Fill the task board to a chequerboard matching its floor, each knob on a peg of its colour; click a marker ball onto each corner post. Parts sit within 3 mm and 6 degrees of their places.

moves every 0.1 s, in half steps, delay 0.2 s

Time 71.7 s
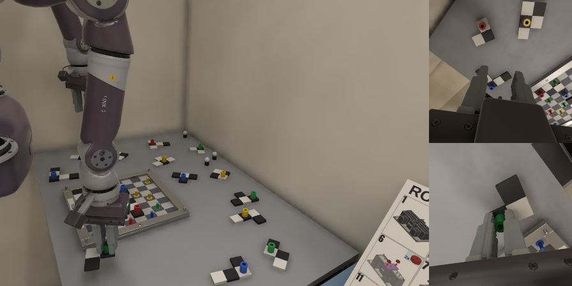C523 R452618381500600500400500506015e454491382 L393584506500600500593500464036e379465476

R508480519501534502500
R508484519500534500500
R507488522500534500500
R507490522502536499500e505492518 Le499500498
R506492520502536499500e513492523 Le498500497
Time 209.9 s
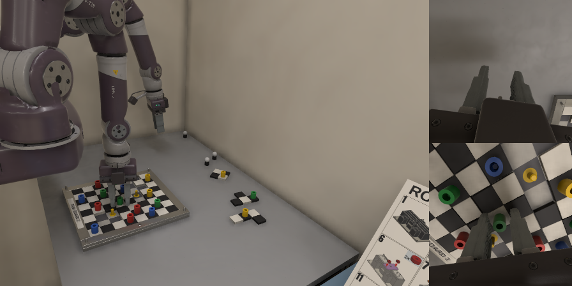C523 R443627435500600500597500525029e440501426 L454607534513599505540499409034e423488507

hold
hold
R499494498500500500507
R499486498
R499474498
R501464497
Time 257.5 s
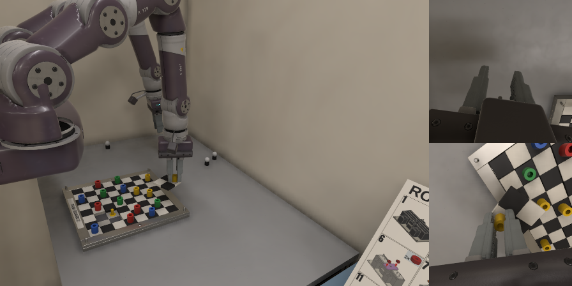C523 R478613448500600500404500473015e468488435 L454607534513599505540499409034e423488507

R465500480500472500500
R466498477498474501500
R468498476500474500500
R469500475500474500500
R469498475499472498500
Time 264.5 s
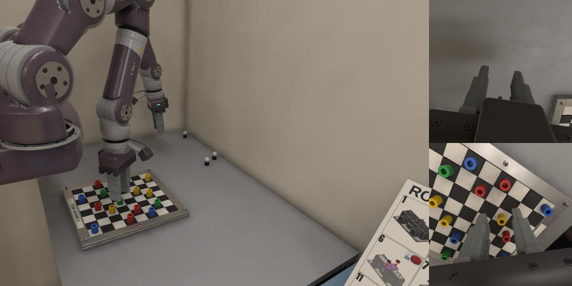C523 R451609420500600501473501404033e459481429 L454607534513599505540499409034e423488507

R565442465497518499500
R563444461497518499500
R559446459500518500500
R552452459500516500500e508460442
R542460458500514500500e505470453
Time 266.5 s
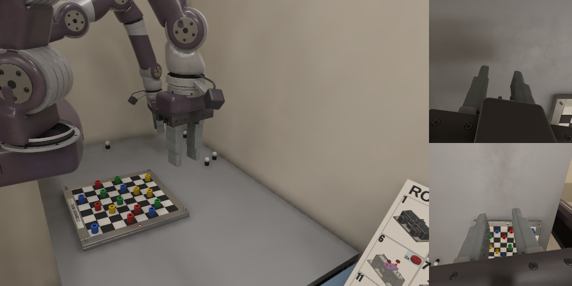C523 R492562380501600501429501430033e447452379 L454607534513599505540499409034e423489507

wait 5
R497498499
hold
hold
R497500499 L503498498500500500505
L508498495
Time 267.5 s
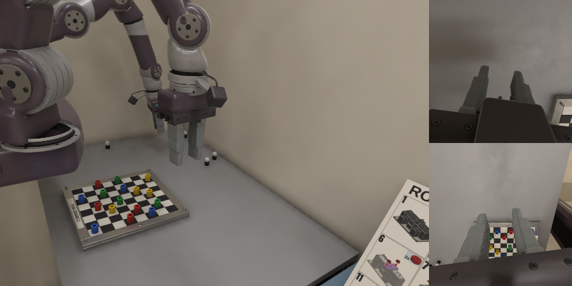C523 R493562379500600500428500430033e447452379 L454607534513599505540500409034e423489507

L516498492
L524500489
L535502484
L547502481502502499500
L558502476
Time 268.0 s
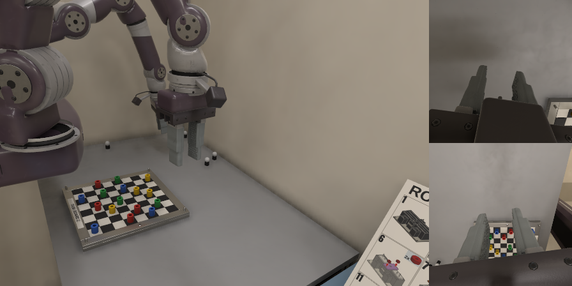C523 R493562379500600500428500430033e447452379 L460607532512599505540500409039e426490505

L565504472501500497500
L570502469
L575500468501500497500
L574500471
L570502476501500497500
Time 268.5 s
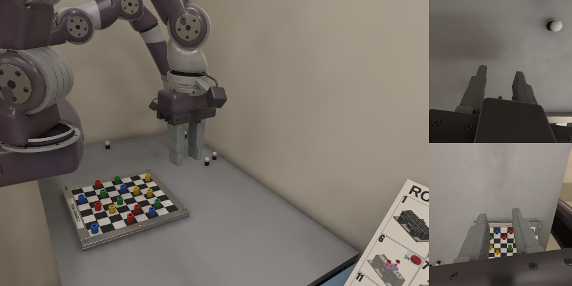C523 R493562379500600500428500430033e447452379 L477608525513599506540500408039e434495499

L561506477
L554512477501500497500
L549516480
L543518482501500497500
L534524483
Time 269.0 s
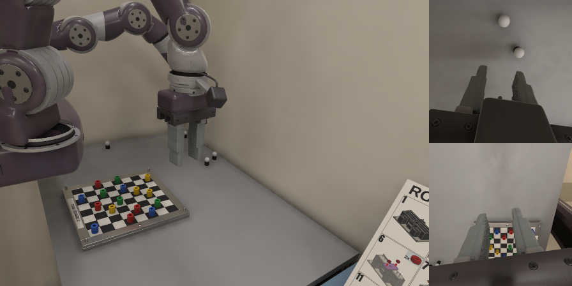C523 R493562379500600500428500430033e447452379 L497611518514599507540500408039e443506491

L525528486
L514528493
L509526496
L503520498
L499514498501500497500
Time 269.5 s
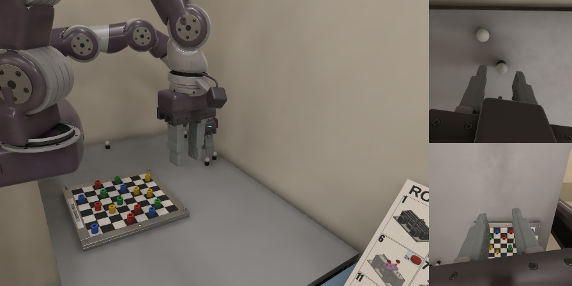C523 R493562379500600500428500430033e447452379 L504619514514599507540500408039e446517489

L497510499
L497506499
hold
hold
hold
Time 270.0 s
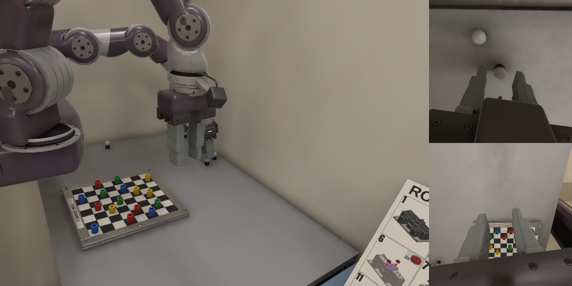C523 R493562379500600500428500430033e447452379 L504622514516599507540500408039e447519489

hold
hold
L498498501
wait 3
L497500499
L497504499
L497508499
L497512499
L497518499
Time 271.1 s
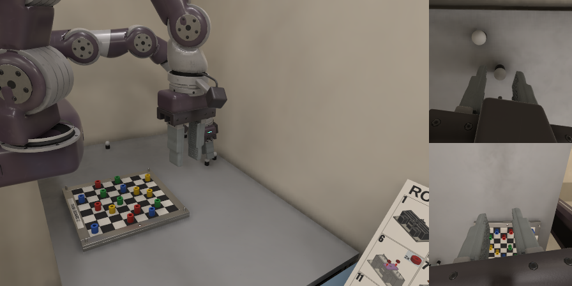C523 R493562379500600500428500430033e447452379 L504623514516599507540500408039e447520489

L496522501
L496520501
L497516499
L499510498
L497506499
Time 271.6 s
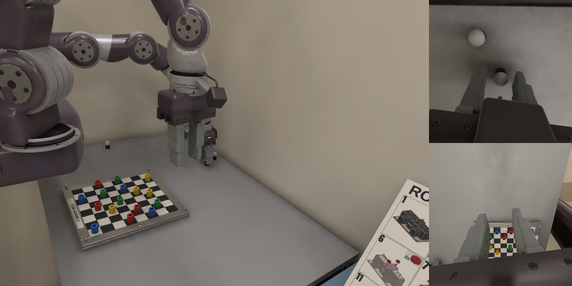C523 R493562379500600500428500430033e447452379 L503628514515599507540500408039e447525489

L497502499
hold
hold
hold
L497498499500500500461
hold
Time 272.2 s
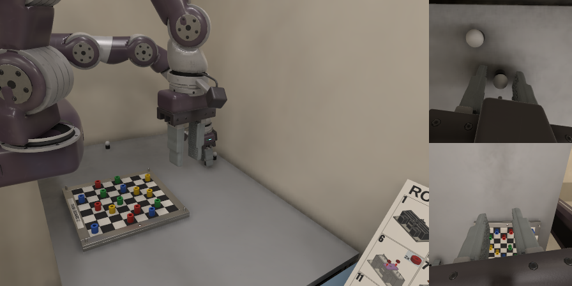C523 R493562379500600500428500430033e447452379 L504629514516599507540500408039e447526489

hold
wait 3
L498494501
L498488501
L497482499
L498476497500502500500
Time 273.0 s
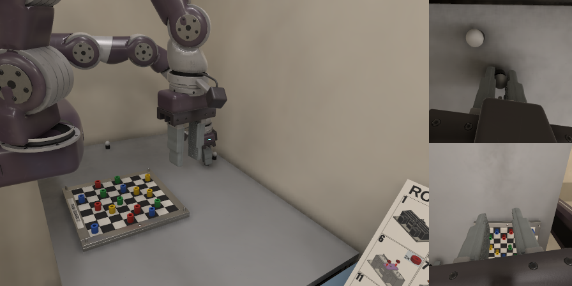C523 R493562379500600500428500430033e447452379 L504629514515599507540500408018e447525489

L497466492500504500500
L496462486500508500500
L496462476500514500500
L496464464498520501500
L495468456498526501500
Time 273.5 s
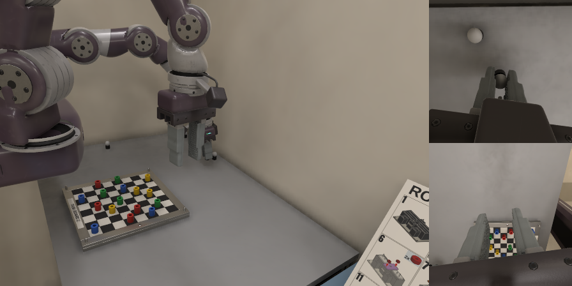C523 R493562379500600500428500430033e447452379 L503621512516598506536500407018e447516488

L492476451500530500500
L489484447500530500500
L488490446498530501500
L488494446498530501500
L489496447500532500500
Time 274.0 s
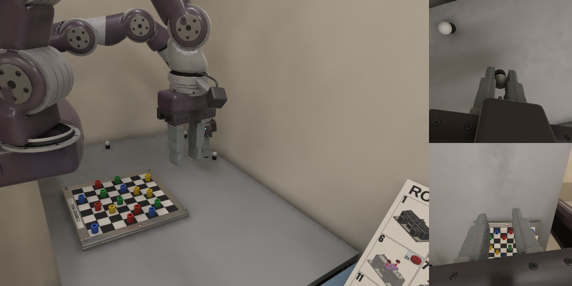C523 R493562379500600500428500430033e447452379 L502615499517598502510500401018e447506482

L487498447500532500500
L488500446498530501500
L486500445498530501500
L487498447499530498500
L488500448499530498500
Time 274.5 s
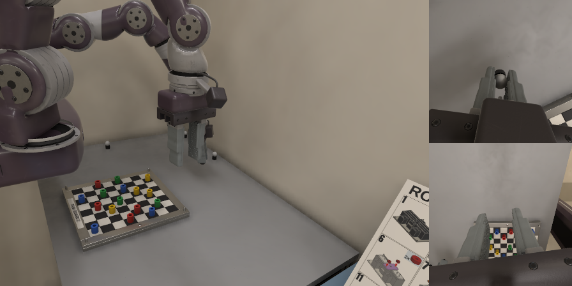C523 R493562379500600500428500430033e447452379 L499615483516599497480500402018e448503474

L486502449498532501500
L489500450498532501500
L491498449500530500500
L491498449500530500500
L491498449500530500500
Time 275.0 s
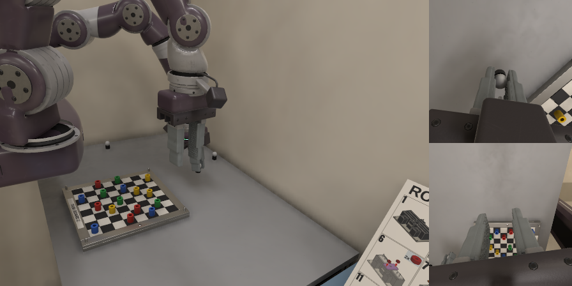C523 R493562379500600500428500430033e447452379 L496615469515599492452500412018e448501467

L489498450500530500500
L486498449497530499500
L485496448497532499500
L487496447500532500500
L491498449500530500500
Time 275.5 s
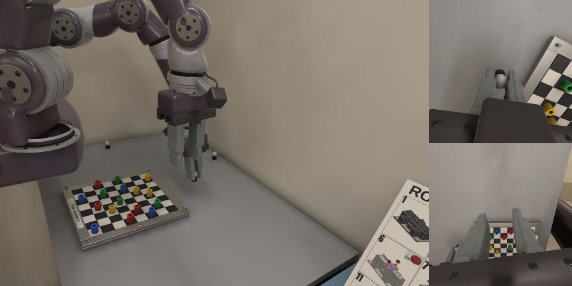C523 R493562379500600500428500430033e447452379 L494615454512599488428500430018e448500459

L492498451500528500500
L490502452498528501500
L490506456498526501500
L492506462499524498500
L491506465499522498500
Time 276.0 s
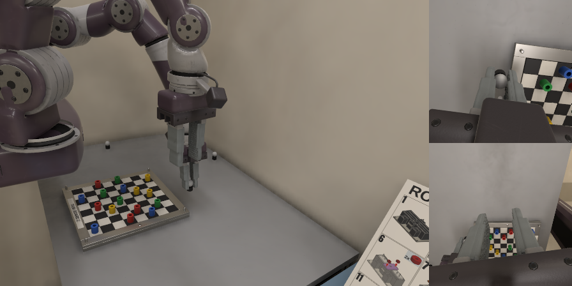C523 R493562379500600500428500430033e447452379 L492615440507599485411500454018e449501451

L492508469500518500500
L494508473500514500500
L496512483499510498500
L495514492
L495512496
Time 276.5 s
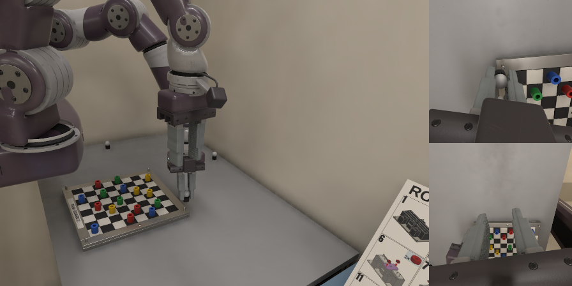C523 R493562379500600500428500430033e447452379 L490618431505599484405500470018e449504446

L497506499500500500500
L496502501
hold
L498498501
hold
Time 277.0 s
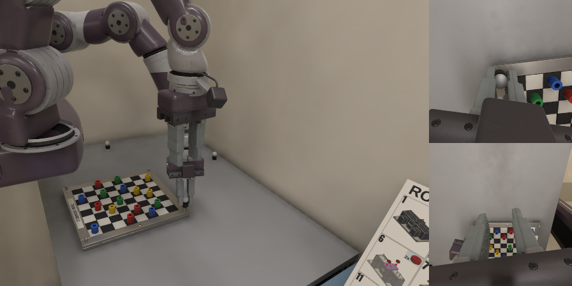C523 R493562379500600500428500430033e447452379 L490621430505599484404500471018e449505446

hold
hold
L497500499
L497502499
L497504502
L497506502
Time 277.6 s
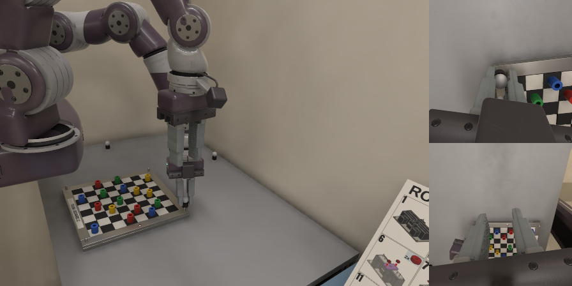C523 R493562379500600500428500430033e447452379 L490621430505599484404500471018e449506446

L497506499
L497504499
L497502499
L497502499
hold
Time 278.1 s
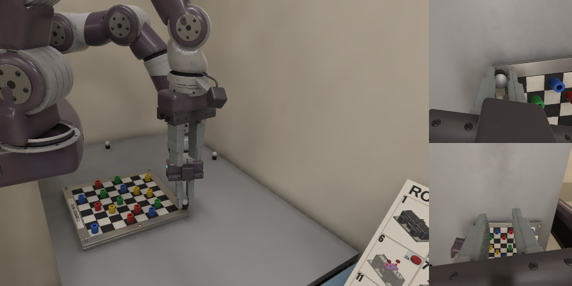C523 R493562379500600500428500430033e447452379 L490623430505599484404500471018e450507446

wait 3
L498500501
L498502501
L497504499
L497504499
L497506499
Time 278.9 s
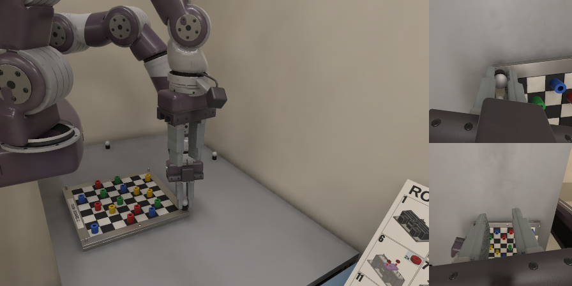C523 R493562379500600500428500430033e447452379 L490624430505599484404500471018e450508446

L497506499
L499504498
L499504498
L499506498
hold
